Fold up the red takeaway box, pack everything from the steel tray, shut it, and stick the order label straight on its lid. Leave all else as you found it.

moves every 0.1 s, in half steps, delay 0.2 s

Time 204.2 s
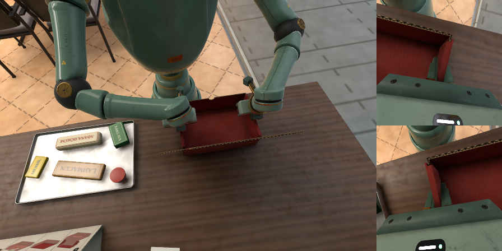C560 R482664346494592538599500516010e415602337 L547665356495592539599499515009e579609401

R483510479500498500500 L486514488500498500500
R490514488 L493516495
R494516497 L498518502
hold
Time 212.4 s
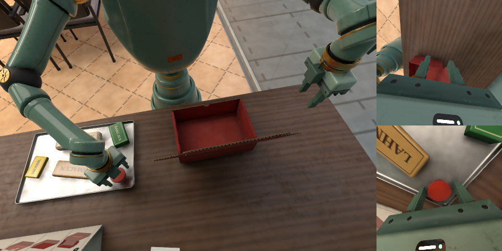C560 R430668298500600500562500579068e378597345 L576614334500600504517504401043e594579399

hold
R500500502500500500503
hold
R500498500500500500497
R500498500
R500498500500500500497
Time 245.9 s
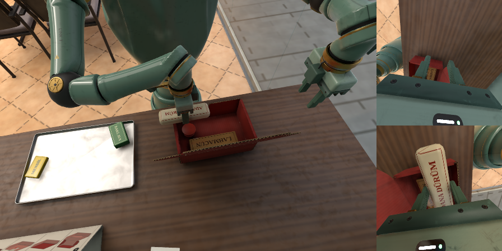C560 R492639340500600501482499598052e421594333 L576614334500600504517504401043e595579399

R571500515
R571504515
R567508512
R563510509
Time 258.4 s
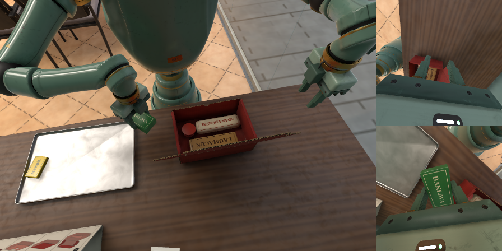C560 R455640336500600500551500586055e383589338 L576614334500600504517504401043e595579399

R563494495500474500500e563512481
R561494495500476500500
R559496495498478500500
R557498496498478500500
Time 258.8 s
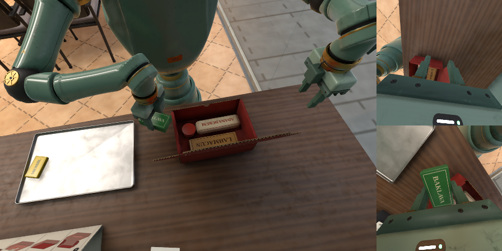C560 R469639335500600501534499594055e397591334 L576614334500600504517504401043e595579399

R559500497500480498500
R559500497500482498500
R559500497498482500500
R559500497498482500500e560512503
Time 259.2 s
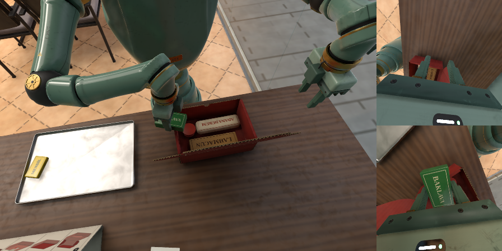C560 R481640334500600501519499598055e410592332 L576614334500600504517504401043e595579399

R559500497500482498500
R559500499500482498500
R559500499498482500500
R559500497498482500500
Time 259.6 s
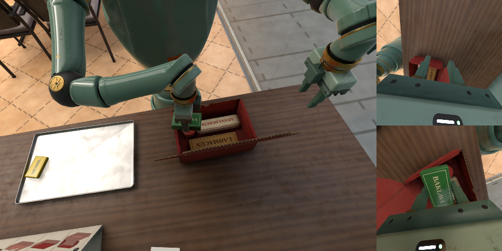C560 R494640333500600501505499600055e423594333 L576614334500600504517504401043e595579399

R559500495500482498500
R557500494500484498500
R555504494498486498500
R558510490498488498500
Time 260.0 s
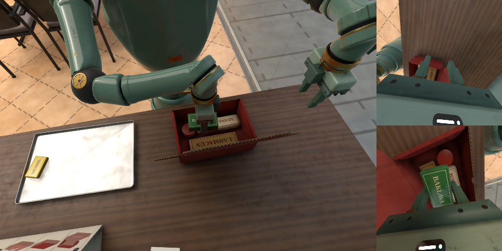C560 R507641332500600501492499600055e436593335 L576614334500600504517504401043e595579399

R560518491500490500500
R552524492498492500500
R540530490498494498500
R524536489
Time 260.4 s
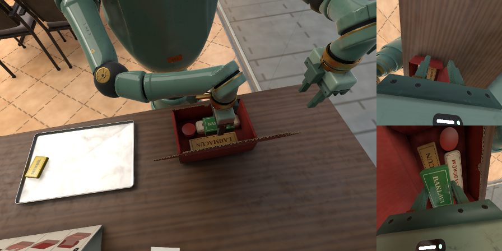C560 R520644330499600501484499599055e449594341 L576614334500600504517504401043e595579399

R513542492
R505546495
R503548496
R500540498
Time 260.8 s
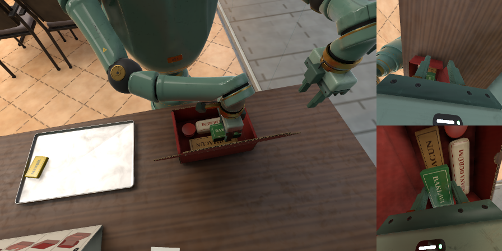C560 R524653329500600501482499598055e453597345 L576614334500600504517504401043e595579399

R498528500
R498514500
hold
hold
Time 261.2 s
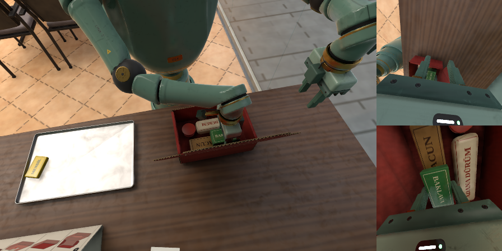C560 R524660328500600500483500598055e454599347 L576614334500600504517504401043e595579399

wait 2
R500502502
R500504502
R500504502
R500502500
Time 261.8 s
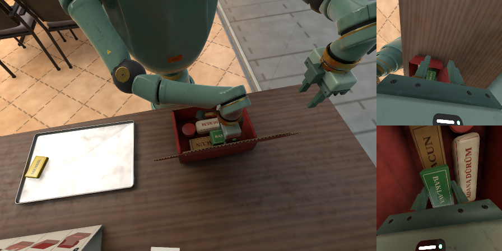C560 R524661328500600500483500599055e454600347 L576614334500600504517504401043e595579399

R500504500
R500504500
R500504502
R502504502
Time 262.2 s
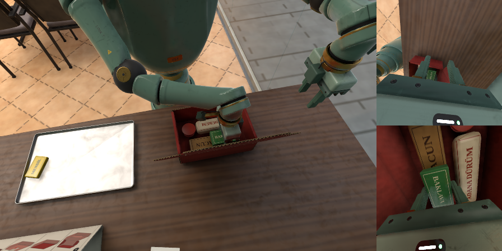C560 R524662328500600500483500599055e454600348 L576614334500600504517504401043e595579399

R502504502
R500502500
hold
hold
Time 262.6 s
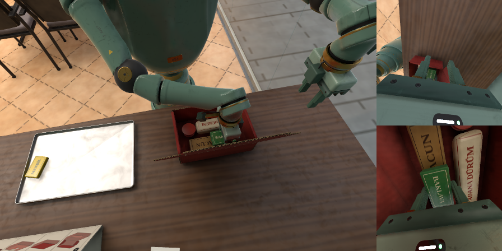C560 R524663329500600500483500599055e455600348 L576614334500600504517504401043e595579399

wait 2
R498500502
R498502502
R500504500
R500504500
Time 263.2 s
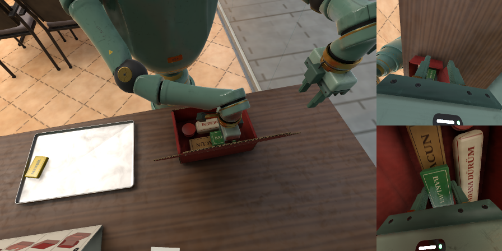C560 R524664328500600500483500599055e455601348 L576614334500600504517504401043e595579399

R500498500
hold
hold
hold
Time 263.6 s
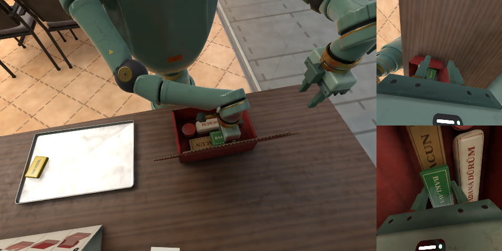C560 R524664328500600500483500599055e455600348 L576614334500600504517504401043e595579399

hold
hold
R500500502500500500508
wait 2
R500498500
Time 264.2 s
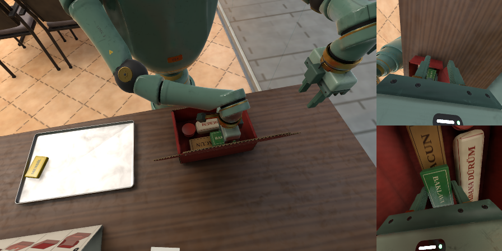C560 R524664328500600500483500599063e455601348 L576614334500600504517504401043e595579399

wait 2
R498496500
R498486502
R500472502
R500456502
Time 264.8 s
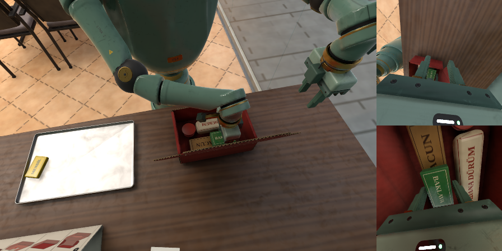C560 R524663328500600500483500599063e454600348 L576614334500600504517504401043e595579399

R498442502
R483430506500502500500
R468428509500508500500
R454444511502512502500
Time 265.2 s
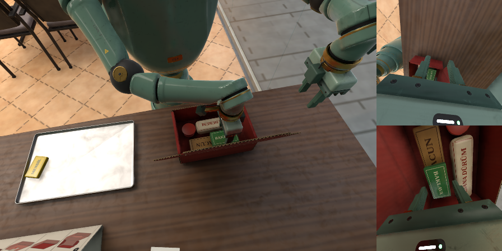C560 R523651329501600500483500599063e451597344 L576614334500600504517504401043e595579399

R442464508502516502500
R429478504502520502500
R417486500502522500500
R407492498502522500500
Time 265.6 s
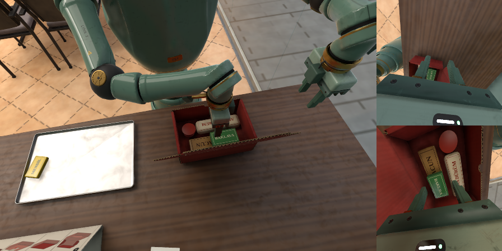C560 R511642330500600500495500600063e439595337 L576614334500600504517504401043e595579399

R405496498502522502500
R409500499502526502500
R413502497502530502500
R413502497502530502500e417498502
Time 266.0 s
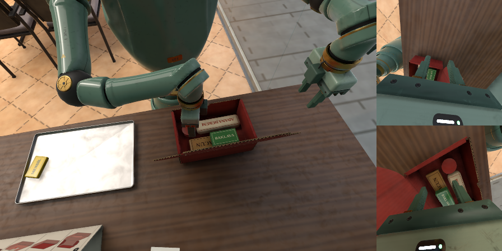C560 R491640329501600499512500599063e419593332 L576614334500600504517504401043e595579399

R416500496502530500500
R416500494502530500500
R419500490502532502500
R419502488500532502500
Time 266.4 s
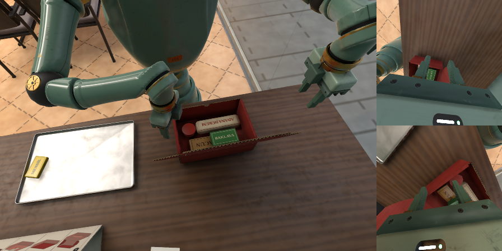C560 R473640328501600500534500594063e401592333 L576614334500600504517504401043e595579399

R417504490500530500500
R415504489502530500500
R415504487502530502500e426490534
R417502488500530502500
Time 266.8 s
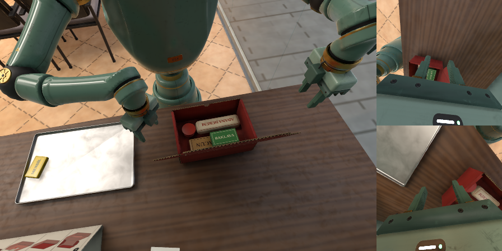C560 R458641326501600500553500585063e388590336 L576614334500600504517504401043e595579399

R417500488500530500500
R417500490500528500500
R416500492500524502500
R416504492500522502500
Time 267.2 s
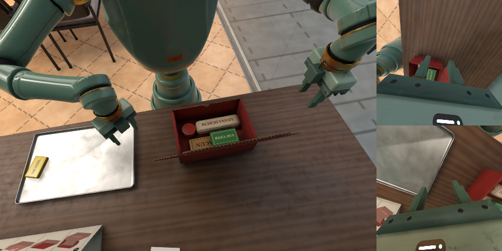C560 R437641322501600500572500569063e369586346 L576614334500600504517504401043e595579399

R416508492500522500500
R417508490500522500500
R417506488500524500500
R417508488500524500500
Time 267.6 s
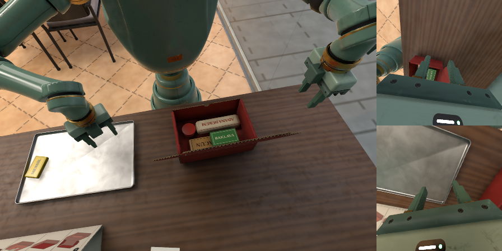C560 R421643320500600500582500558063e359581353 L576614334500600504517504401043e595579399

R417508488500522500500
R417510490500522500500
R419510490500522500500
R419512490500522502500
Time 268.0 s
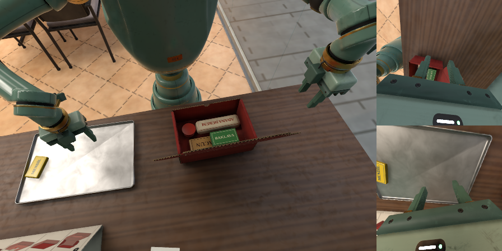C560 R401645317501600500591500541063e349573365 L576614334500600504517504401043e595579399

R417512488500524502500
R419512486500524500500
R421514484500522500500
R419516484500522500500
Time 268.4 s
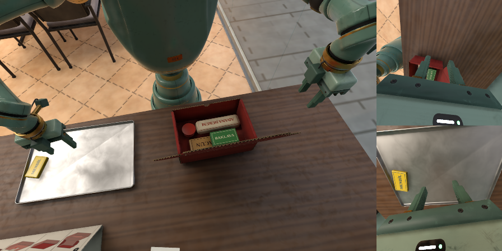C560 R384648314500600500597500524063e345568370 L576614334500600504517504401043e595579399

R421518484500524500500
R421520484500526502500
R424522483500526502500
R431524486500522500500
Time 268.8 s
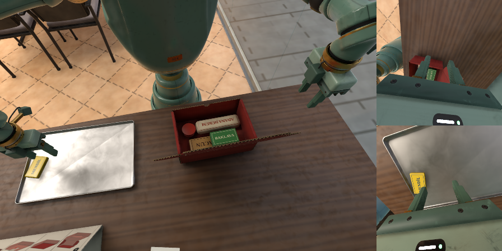C560 R368651311500600501600500509063e344567372 L576614334500600504517504401043e595579399

R443522488498518502500
R459516490498514502500
R473510494500510500500
R486504498500506500500
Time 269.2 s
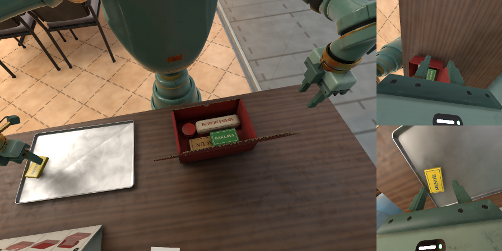C560 R354657307500600500600500492063e345569371 L576613334500600504517504401043e595579399

hold
hold
hold
R500500500500494500500
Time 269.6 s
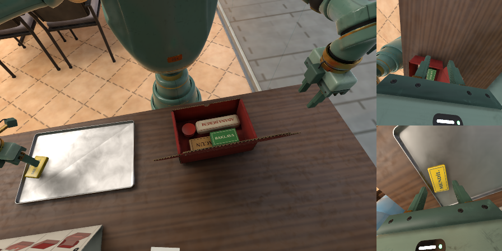C560 R352657307500600500599500489063e345570371 L576614334500600504517504401043e594579399

R500500500500490500505
R500500502500484500500
R500498502500478500500
R500498500500472500500
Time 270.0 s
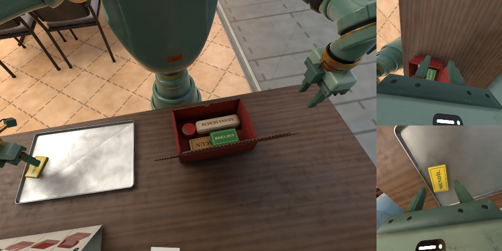C560 R352657307500600500600500497068e345570371 L576614334500600504517504401043e594579399

R500500500500468500503
R500502502500468502500
R500502502500468502500
R498500500500466500500
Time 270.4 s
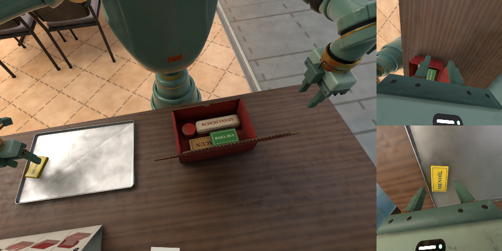C560 R352658307500600500598500519071e345570371 L576614334500600504517504401043e594579399

R498502500500466500505
R500502500500468500500
R500502500500468500503
R500500502500468500500
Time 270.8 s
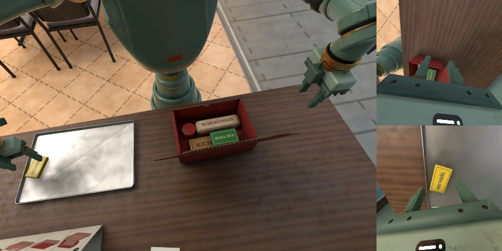C560 R352658307499600500590500543076e345570371 L576614334500600504517504401043e594579399

R500502502500468500500
R500502502500468500500
R500502502500468500505
R500502502498468500500
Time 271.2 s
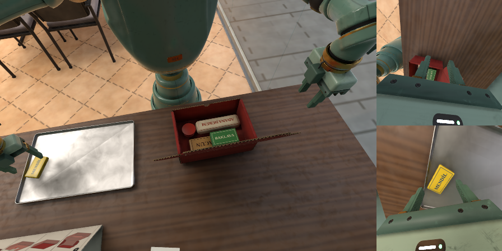C560 R352659307499600500577500564079e345571371 L576614334500600504517504401043e594579399

R500502500498468500503
R498504500500468500500
R498504500500468500503
R500504502500466500500
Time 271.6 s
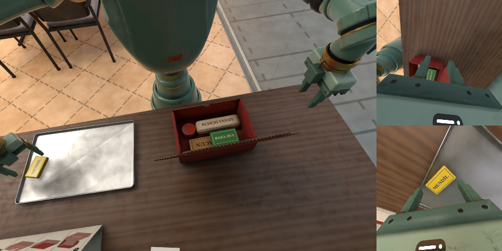C560 R352659307500600499562501579087e345570371 L576613334500600504517504401043e594579399

R500506502500466500500
R500506502500468500500
R500506500500468500504
R500508500500470500500
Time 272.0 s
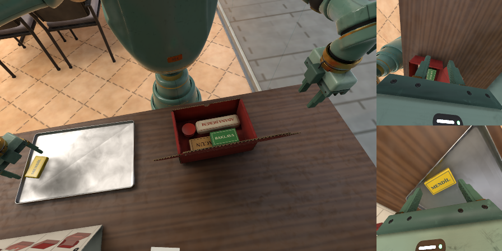C560 R351661307500600500537500593090e345571371 L576614334500600504517504401043e594579399

R500510500500470500500
R500518502500474500500
R500526502500480500500
R500528502
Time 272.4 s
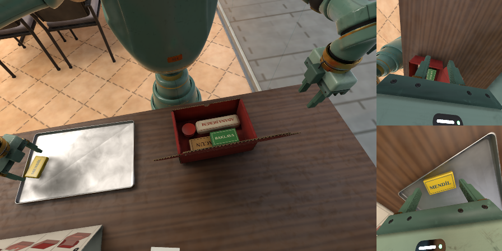C560 R352663307500600500516500599094e346573370 L576613334500600504517504401043e594579399

R500524500
R498518500500500502500
R500512500
hold
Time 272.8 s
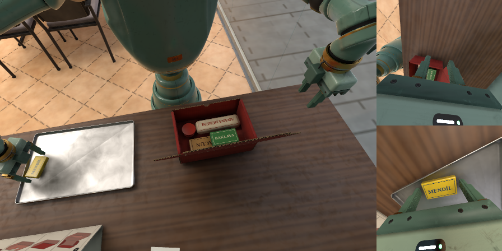C560 R351669307500600500511500599094e347576369 L576614334500600504517504401043e594579399

hold
R500500502
hold
R500500500500500500497
hold
R500498500
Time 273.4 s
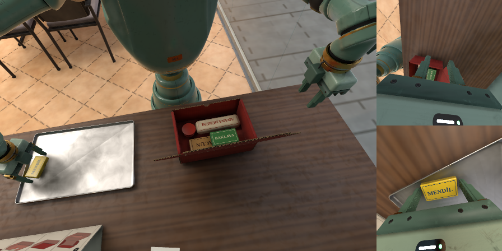C560 R352670307499600500511500599094e348577368 L576614334500600504517504401043e594579399

R500498502498500500497
hold
R500500502500500500497
R500500500
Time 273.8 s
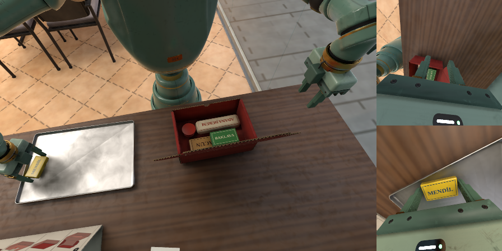C560 R352670307499600499511501599088e347577369 L576614334500600504517504401043e594579399

R500498500500500500497
hold
R500500502500500500497
R500500500
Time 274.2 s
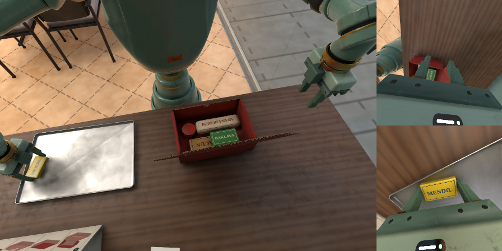C560 R352670307499600499511501599082e347577369 L576614334500600504517504401043e594579399

R500500500500500500497
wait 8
R500502500
hold
hold
R500490500
R500476500
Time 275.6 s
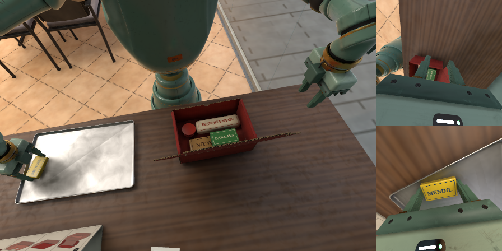C560 R352670307499600499511501599079e347577369 L576613334500600504517504401043e594579399

R500460500
R502454502500502500500
R510454501500508500500
R522458503500514500500
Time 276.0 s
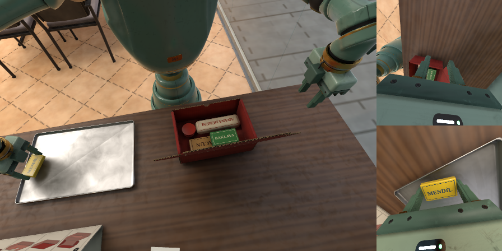C560 R351664307499600499511501599079e346574370 L576614334500600504517504401043e595579399

R542464506500516498500
R557468510500518498500
R569470512500518500500
R579474514500518500500
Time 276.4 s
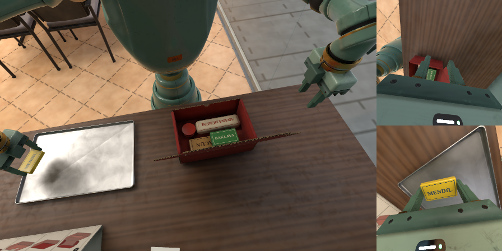C560 R360655308500600499523501597079e344568372 L576614334500600504517504401043e595579399

R583480514502518500500
R585482515502518498500
R581484514500518498500
R575484515500518498500
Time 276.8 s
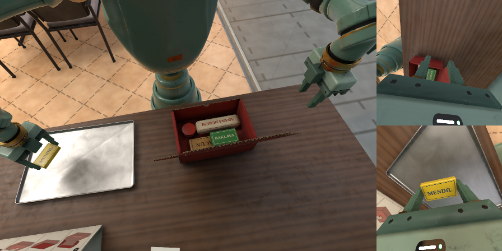C560 R375650311499600499535501594079e345568372 L576614334500600504517504401043e595579399

R571486515500518500500
R569486512500518500500e514514476
R571488511500518498500
R571488511500518498500
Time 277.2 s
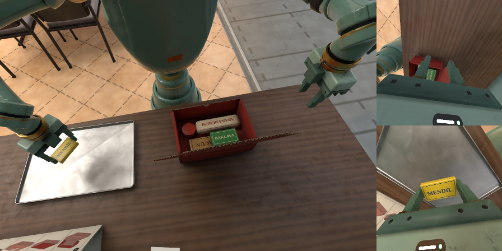C560 R393647314499600499549501587079e347572367 L576614334500600504517504401043e595579399

R569490510502518500500
R570492508500518500500
R569492510500516500500
R571492513500516498500
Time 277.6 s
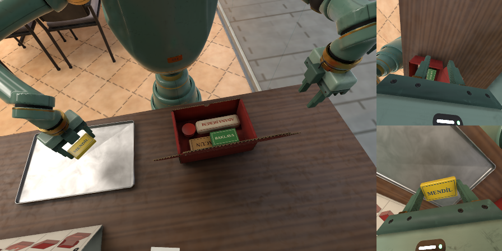C560 R408644316499600499560501580079e352577360 L576613334500600504517504401043e595579399

R571492513500518498500
R572492509500518500500
R572492509500518500500
R569494510500518500500
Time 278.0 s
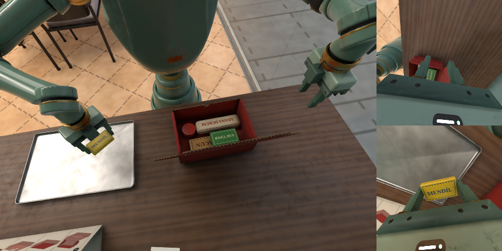C560 R424643319499600499570501571079e360582353 L576613334500600504517504401043e595579399

R569494510500518500500
R569494510500518498500
R569494510500518498500
R569494510500518500500
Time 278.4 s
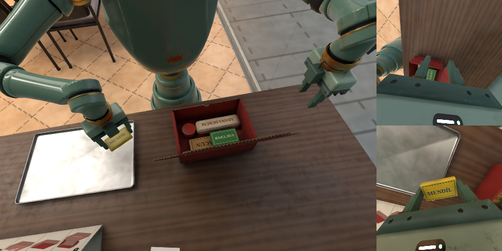C560 R439642321499600499579501561079e371586344 L576614334500600504517504401043e595579399

R570496508500516500500
R572500507500516498500
R574502507500518498500
R575500509500518500500
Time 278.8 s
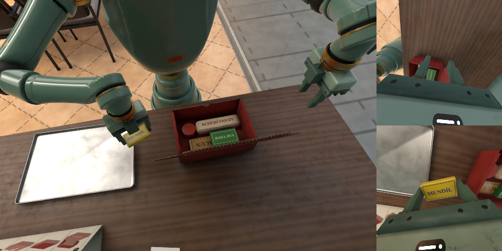C560 R452641323499600500586501551079e380587339 L576614334500600504517504401043e595579399

R575500511500516500500
R575500513498516500500
R573500513498516498500e569508488
R569502510500516498500
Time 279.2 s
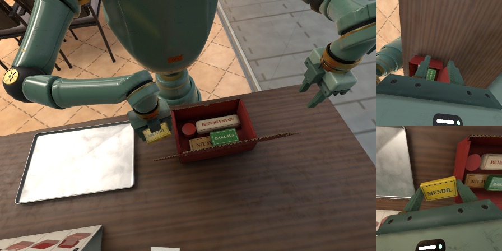C560 R468642325499600500592501540079e395588333 L576614334500600504517504401043e595579399

R568504508500518498500
R568506504498518500500
R564506501498514500500
R561512499500512498500
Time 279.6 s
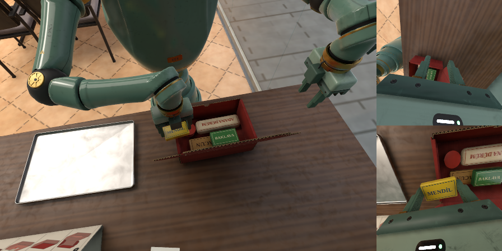C560 R484643327499600500596501527079e410589331 L576614334500600504517504401043e595579399

R553528494500510498500
R544544488498508498500
R526558486e531540521
R510564485
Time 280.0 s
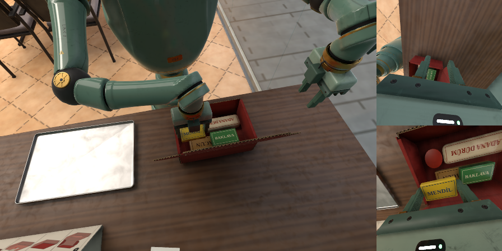C560 R498649325499600500598501518079e426592333 L576614334500600504517504401043e595579399

R501562492
R499554496
R498542498
R498530500
